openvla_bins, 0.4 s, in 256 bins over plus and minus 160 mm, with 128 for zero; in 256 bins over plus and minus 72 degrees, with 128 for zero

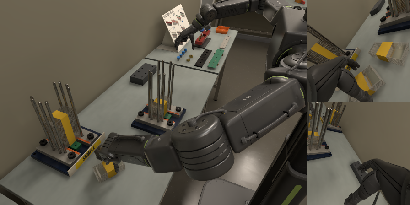R 169 -296 1118, -1 79 61, -100 -2 1, 77, tips 13 -6 105, 20 84 105, 6 83 105, -9 34 55, -18 33 50. L -157 216 765, -1 79 61, 57 50 -65, 76, tips 12 5 105, 20 -84 105, 6 -84 105, -9 -33 55, -18 -33 50. Base. Camera 691, 1 -79 -61

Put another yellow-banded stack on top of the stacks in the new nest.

128 128 128 128 128 128 243 128 128 128 128 128 128 128 128 128 128 128 128 128 128 128 128 141 138 128 128 128 241 128 128 128 128 128 128 128 128 128 128 128 128 128 128 128 128 128 128
